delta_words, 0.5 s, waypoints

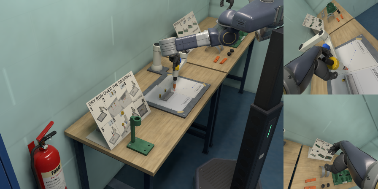R 604 657 2115, -21 94 27, -56 -34 75, 41, tips 15 19 124, 23 74 125, 6 75 125, -10 40 66, -22 39 59. L 228 956 1765, 0 100 -1, -34 -1 -94, 57, tips 15 -10 124, 23 -82 125, 7 -83 125, -10 -40 66, -22 -39 59. Base. Camera 1161, 0 56 83, 100 0 0

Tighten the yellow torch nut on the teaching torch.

R right 0 close 1t500499500i500500500m500501500r500500500l501500500 L right 2 ccw 33t500500500i500499500m500500500r500500500l500500500 B500500500
